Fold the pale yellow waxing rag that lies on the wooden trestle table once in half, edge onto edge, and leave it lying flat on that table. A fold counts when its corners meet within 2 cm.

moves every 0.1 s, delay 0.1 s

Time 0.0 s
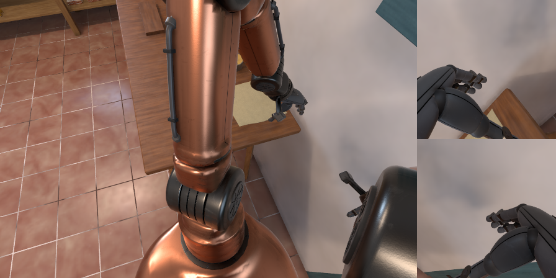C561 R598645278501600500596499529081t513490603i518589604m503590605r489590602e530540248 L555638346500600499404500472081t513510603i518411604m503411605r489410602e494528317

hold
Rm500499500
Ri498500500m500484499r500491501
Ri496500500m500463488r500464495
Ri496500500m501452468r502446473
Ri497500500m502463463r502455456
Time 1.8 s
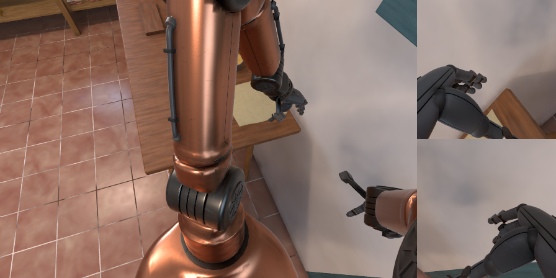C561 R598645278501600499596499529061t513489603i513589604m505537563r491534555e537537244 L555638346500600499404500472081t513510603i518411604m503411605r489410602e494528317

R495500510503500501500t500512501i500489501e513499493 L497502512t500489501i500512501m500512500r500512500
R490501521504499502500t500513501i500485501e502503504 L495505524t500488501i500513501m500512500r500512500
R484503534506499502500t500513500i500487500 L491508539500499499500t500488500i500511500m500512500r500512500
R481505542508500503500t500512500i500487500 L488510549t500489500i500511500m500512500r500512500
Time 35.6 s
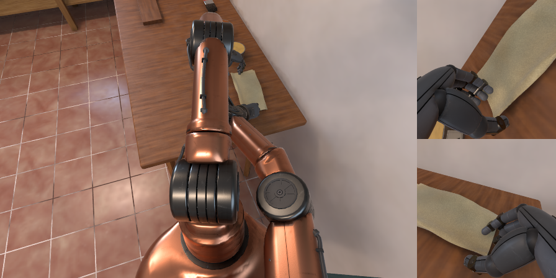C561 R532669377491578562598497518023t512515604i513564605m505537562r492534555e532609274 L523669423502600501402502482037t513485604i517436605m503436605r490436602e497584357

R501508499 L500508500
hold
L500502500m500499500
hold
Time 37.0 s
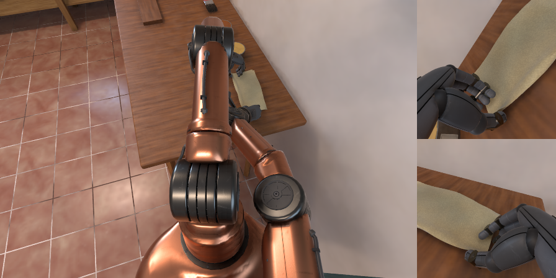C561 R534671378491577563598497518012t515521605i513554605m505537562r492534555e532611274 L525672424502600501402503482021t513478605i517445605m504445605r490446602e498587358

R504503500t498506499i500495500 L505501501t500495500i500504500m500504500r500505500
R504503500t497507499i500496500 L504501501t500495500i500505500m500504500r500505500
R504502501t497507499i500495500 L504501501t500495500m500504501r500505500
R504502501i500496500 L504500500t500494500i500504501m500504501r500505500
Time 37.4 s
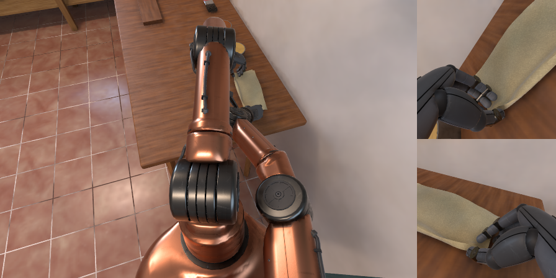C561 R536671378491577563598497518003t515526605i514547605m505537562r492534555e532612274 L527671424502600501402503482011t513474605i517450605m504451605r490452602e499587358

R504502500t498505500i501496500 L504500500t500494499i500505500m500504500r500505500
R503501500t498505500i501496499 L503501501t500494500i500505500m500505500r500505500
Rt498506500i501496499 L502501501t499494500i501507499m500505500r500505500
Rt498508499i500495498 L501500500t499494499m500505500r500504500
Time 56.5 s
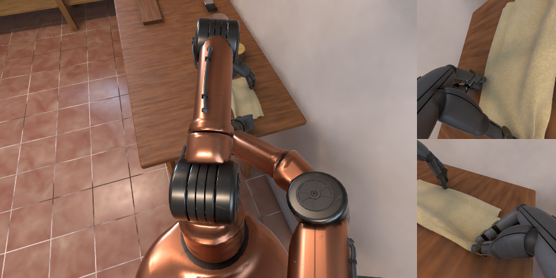C561 R525670366484578561596499527000t512533606i513546606m506536562r492534555e544602272 L529672411504599510406501534081t513511603i518410604m503410605r489409602e500582357

Rt504533484i507469483m500500497r500500497
Rt506543475i509460473 Li501501500
Rm500500497
Rm500500497r500500498 Lm500500501
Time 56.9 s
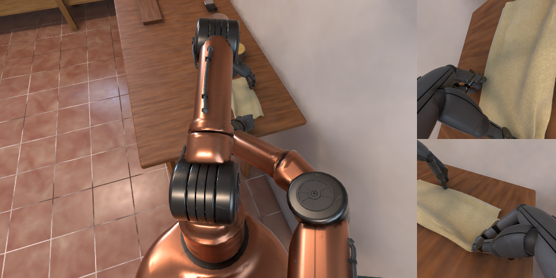C561 R525669366484578561596499527000t512535606i514545606m506536559r492534553e544602272 L529672411504599510406501534081t513511603i518411604m503410604r489409602e500582357

Rt506541476r500500498
Rm500500497r500500498 Li500501500
Rr500500498 Lt501497501
Rm500500497r500500498
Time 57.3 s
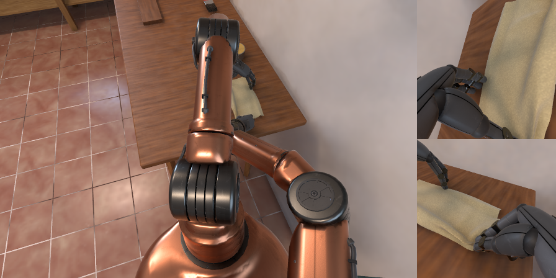C561 R525670365484578561596499527000t511537605i514546606m506537557r492534551e544602272 L529672411504599510406501534081t513511603i518411604m503410605r489409602e500582357

Rr500500498 Li499502501
Rr500501498 Li499504501
Rm500500498 Li499505502
Rm500500498 Li500506502
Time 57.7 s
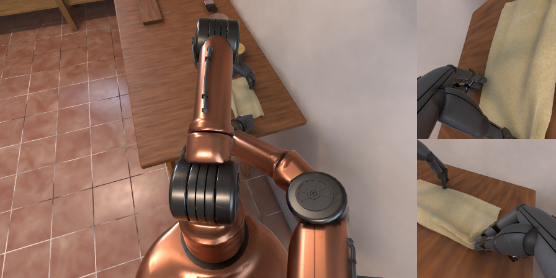C561 R525670366484578561596498527000t510538605i514547606m505537555r492535548e544603272 L529672411504599510406501534081t513511603i517413604m503410605r489409602e500582357

Rr500501499 Li500506502m500501500
Rt510536478m500500498 Lt500497501i500506501
Li500506501
Lt500496501
Li500505501
R500499500
R501497501500499500500 Li500506501
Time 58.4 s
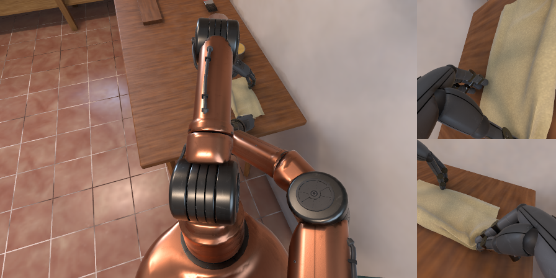C561 R525670366484578561596499527000t508540604i514545606m505539554r492536547e544602272 L529672411505599509406501534081t513510603i517417605m503411605r489409602e500582357

R504496501500497500500
R507497501500496500500 Li501506502
R508498501500496500500 Li501506502
R508499502500495500500
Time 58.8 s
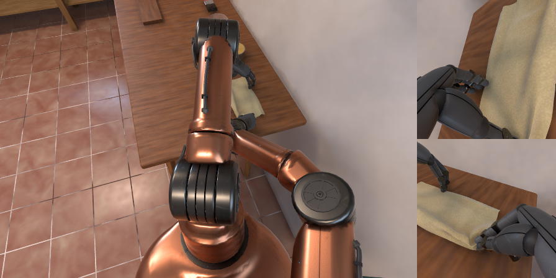C561 R527668366482578560595498530000t508540604i514545606m505539554r492536547e547601271 L529672411505599509406501534081t512510603i517418606m503411605r489409602e500582357

R509500503500495500500
R509500503500495500500
R506500502 Lt501498500i500504500
Li501503500
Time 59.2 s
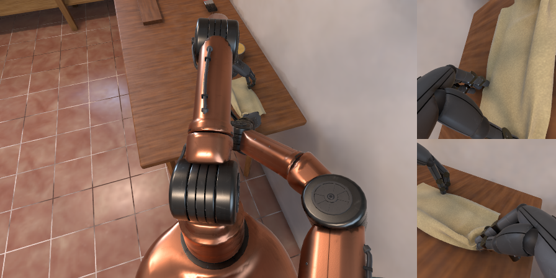C561 R530668367478578559593498537000t508540604i514545606m505539554r492536547e550601269 L529671411505599509406502534081t513509603i517419606m503411605r489409602e500582357

Li501502500
R500500500
Lt501498501
hold
Lt501497501
Lt501497500i500504501
R500500500499499500500
Lt501498500
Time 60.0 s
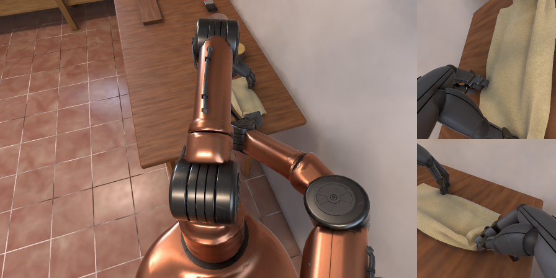C561 R531668367477578559593498538000t508540604i514545606m505539554r492536547e551601269 L529671411505599509406501534081t513508603i518418606m503411605r489409602e500582357

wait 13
Li501503501
hold
Lt500499500i501503500
hold
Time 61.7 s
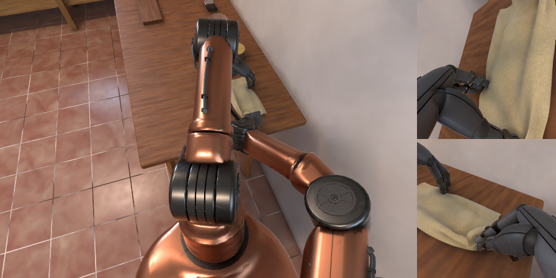C561 R531668367477578558592499539000t508540604i514545606m505539554r492536547e551600269 L529671411505599509406502534080t513507603i517418606m503411605r489409602e500582357

Li501502500
hold
hold
Li500504501
hold
hold
Li501505501
hold
hold
Ri508462473
hold
Li500505501
hold
Li500506501
hold
hold
hold
hold
hold
hold
Li501506501
hold
hold
hold
hold
Li500506501
hold
hold
hold
Lt501499500
hold
hold
Ri508462473
hold
Li501506501
hold
hold
hold
hold
hold
Lt500499500
Li500506501
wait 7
Ri508463475 L499501500t499494503i500506502m500504500r500505500
Rt508525486i505471482m500499500r500500501 L499497500t499483502i500511500m500512500r500513500
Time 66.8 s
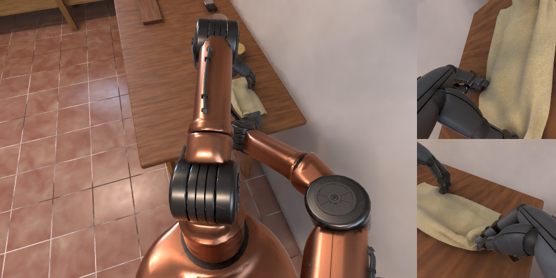C561 R531668367477578558592499539000t508540604i514545606m505539554r492536547e551600269 L529671411505599509406502534078t513506603i517420606m503411605r489409602e500582357

Rt505502498i500494497m500498504r500499504 L499490500i500508499
R500499500t504482501i498512500m500499504r500498507 L499483498t500490500i500503498m500512500r500510499e496486497
R500495500t505481501i498517499m500499507r500500506 L495482494499497500500t500495499i500503499m500512500r500511500
R500491499t507477500i498519499r500499505 L489484490499492500500t500492499i500509499m500512500r500511500
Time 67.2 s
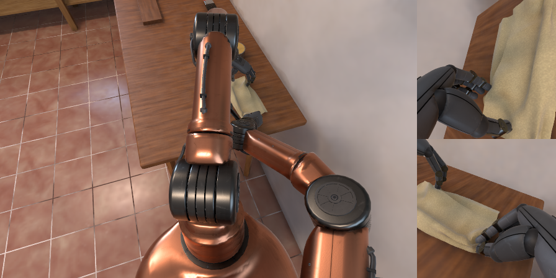C561 R531668367477578558592499539000t509533604i513548605m505537558r492534552e551600269 L528666410504599509406501533052t513491605i517428606m503424605r490423602e499578356

R501486493500501500500t502487499i499510499m500499503 L482481485498487501500t500491500i500511500m500512500r500512500
R504482486500503501500t501495499i500502500m500500501 L476476480497484501500t500495499i500502499m500502499r500507500
R507480477500504501500t499500500m500500501 L474473478496483500500t502480495i500509498m500507498r500507500
R509481471500505500500 L474474478496483500500t500496499i500504499m500502499r500507500
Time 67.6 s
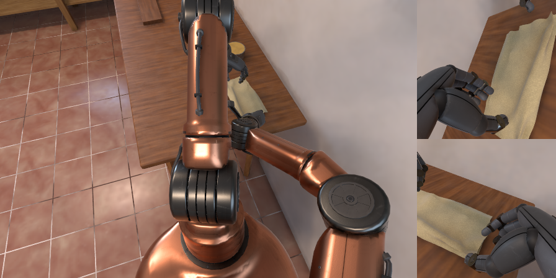C561 R532661362478578559593499536020t513517604i512562605m505537562r492534555e554595267 L520657403502600506401501513034t513483604i517436605m503435605r490436602e495564350

R509485470500506500500e520485487 L476476479496483500500t501485496i500512498m500507499r500503500
R508490473500505500500 L478478481497485500500t499504502i500499501m500499501
R506492480500504500500t500501500 L483483485498489500500t499508502m500501501
R504493487 L489489490498493501500
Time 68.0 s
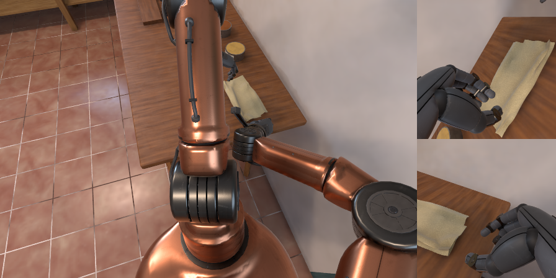C561 R536656350482577561596499529019t512518604i513561605m505537562r492534556e562589262 L510648394501600502401501489018t513473603i517444604m503439604r490440602e490549341

R502496493 L495494496499496501500
L499498499
hold
hold
R502502505500500499500t500510500i500490500 L509503499499504499500t500494500i500504500m500510500r500505500
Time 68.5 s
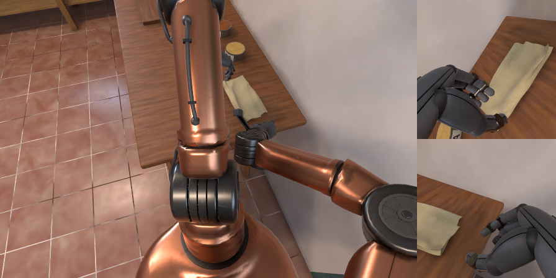C561 R537654348483578561596499528018t512518604i513561605m505537562r492534556e565586260 L508646392500600501401500484029t512482605i517440605m503440605r490439602e489546338

R504503510501500498500t501508499i501492499m500500499r500500499 L519507497499507499500
R507506515501499496500t500503500i500497500m500499500r499500500 L530512496500511498500i500504500m500505500r500505500
R510507519501499495500t500503500i500496500m500500501r499500500 L538516495500514498500t500495500i500504500m500503500r500506500
R511508521502499495500t500501501i500498501m500500501r500500501 L542517494500516498500t500496500i500504500
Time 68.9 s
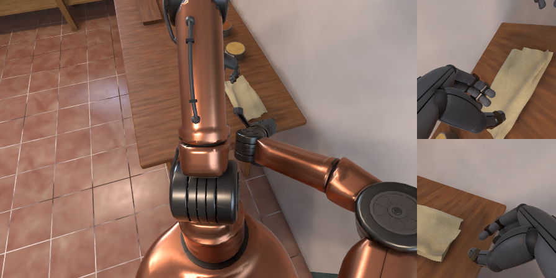C561 R539656352485578561596496528007t513525604i513553605m505537562r492534555e563588262 L515649391502600500400502494018t512477605i517444605m503448605r490444602e491548340

R511508522502498495500t500503500i500496500 L542517494500516498500i500504500e513517513
R511508521502498495500t501506498i501493498m500500499r501500500 L541517494500515498500t501496499i500502500m500502500
R511507521502499495500t502518494i503482493m500500497r500500498 L541516494500515497500t501490497i500505499m500503499
R510507520502499495500t500505499i500495499m500500499r500500499 L540515494500515497500t500499500i500501500m500500499
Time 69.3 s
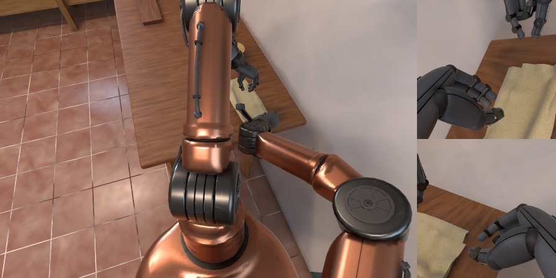C561 R544660361490577563595488530003t513527604i513550605m505536563r492534556e558593265 L534657389505600499402505518011t512473605i517448605m503449605r490449602e498556346

R509506518502499496500t500509497i501492497m500500498r500500498 L535514495500513498500t500502501m500499500
R506505513501499497500t500501500i500500501m500500497r500500497 L527511496500510499500
R504505508501499498500t499494502i499507502m500500501r500500501 L518508498500506499500
R502509504 L509510499500503499500t500501500
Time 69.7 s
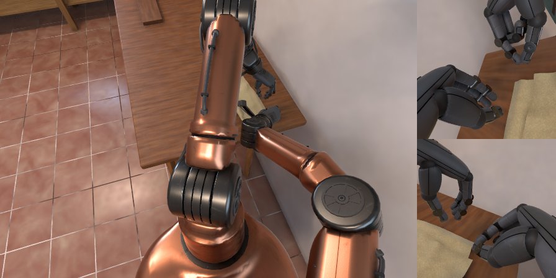C561 R548663369493576564593482531000t513534602i514543603m505537560r492534554e553598268 L549663386507600497407508537009t513471604i517449605m503450605r490449602e506564350

R501514501500500499500 L502514499
R500512500 L499513499
R499508500 L500508500
R500503499 L500504500
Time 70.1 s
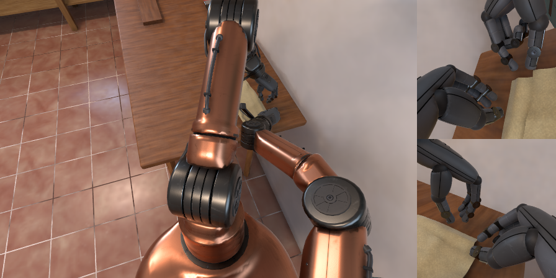C561 R548667370494576564593480532003t512528604i513550605m505537562r492534555e551602269 L551668386508600497408509539010t513472605i517449605m503449605r490449602e507569351

R500501499
hold
hold
hold
R501501500 L500503500
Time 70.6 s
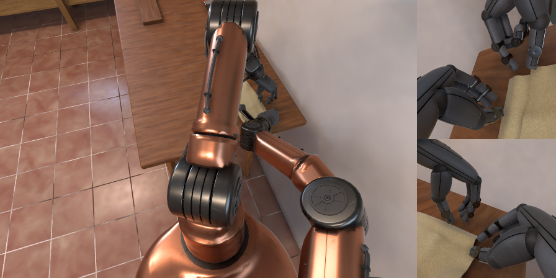C561 R548668370494576564593480532003t512528604i513550605m505537562r492534555e551603269 L551669386508600497408509539010t513472604i517449605m503449605r490449602e508570352

R501503500 L500507500
R501505500 L500508500
R500505500 L500506499
R500504500
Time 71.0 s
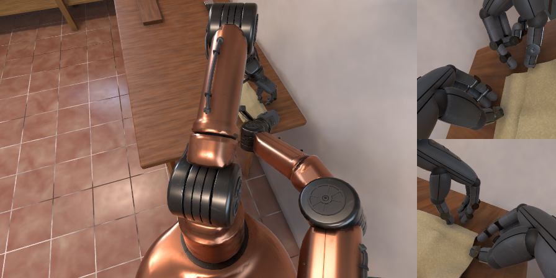C561 R549670370494576564593480532003t512528604i513550605m505537562r492534555e551604269 L551671386508600497408509539010t513472604i517449605m503449605r490449602e508572352

R501503500 L500504499
R503503501
R505503502e503507498
R508502502e504506498
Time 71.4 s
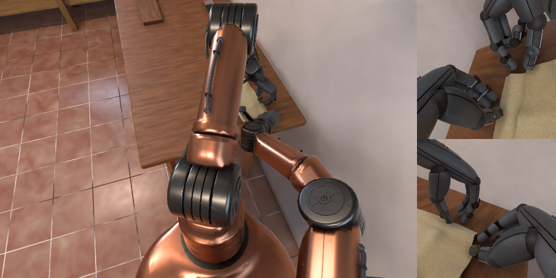C561 R549671371494576565593480532002t514528604i513550605m505537562r492534555e551605269 L551671386508600497408509539009t512471604i517449605m503449605r490449602e508572353

R510502503t497499500e501502499
R508502502e500501500 Lt500501501
R503502501t496499500 Lt500502501
hold
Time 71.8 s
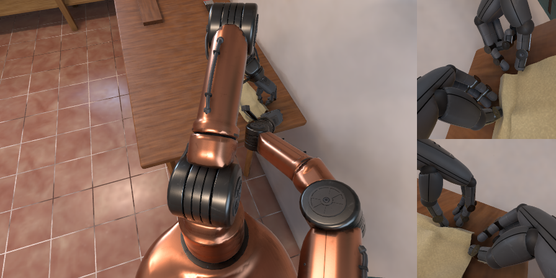C561 R552671372494576565593480532003t515528604i513550605m505537562r492534555e552606269 L551671386508600497408509539009t512471604i517449605m503449605r490449602e508572353

Rt495500500
Rt495493500i500506500
Rt494488500i499510500 L500499500
R500501500t494486500 L500492500
R499495499t494486500 L500486499
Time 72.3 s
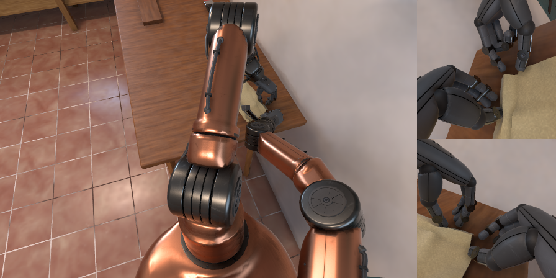C561 R553670372494576565593480531009t514525604i513557605m505537562r492534555e551606268 L551671386508600497408509539011t512472605i517449605m503449605r490449602e508571352

R498489498t494487500i500502500 L499483499t501500500e495489496
R496489493500501501500t496491499 L495485499t500499499
R493493486499501503500t502501500 L489489498
R489494479499502504500t504505501 L483489497
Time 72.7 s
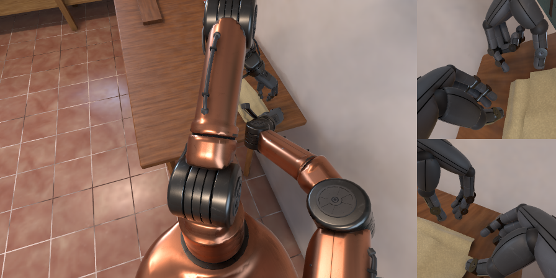C561 R551667369494576564593482531024t508512604i513560605m505537562r492534555e553602268 L550664386508600497408509539010t513472605i517449605m503449605r490449602e506566350

R487495475498502504500t504506501 L480488497
R489496479498502503500t502504500 L483489498
R492497486499501503500 L489493498
R496498493 L495497499
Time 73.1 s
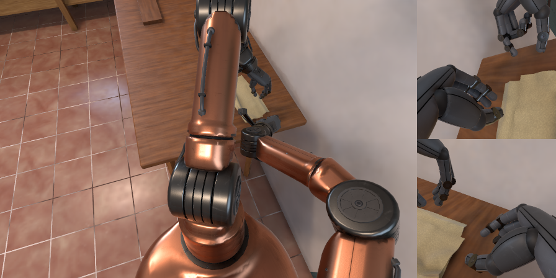C561 R546665360491577563595487529018t512517604i513560605m505537562r492534555e558597265 L542660385508600497408509539010t512472604i517449605m503449605r490449602e503561349

hold
hold
hold
R496500502t501488500i500513500
R492499505500501500500
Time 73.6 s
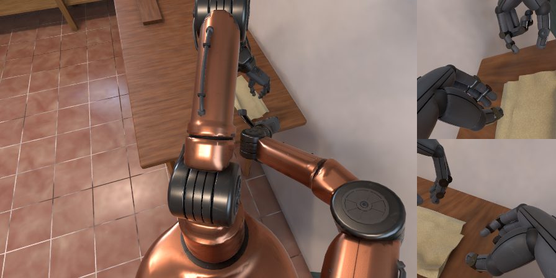C561 R546665359490577563595488529018t512518604i513560605m505537562r492534555e559596265 L542659385508600497408509539010t512472604i517449605m503449605r490449602e502561348

R487498508500502499500t500489500
R484497510
R483497510500501500500i500501500
R485497509500501500500
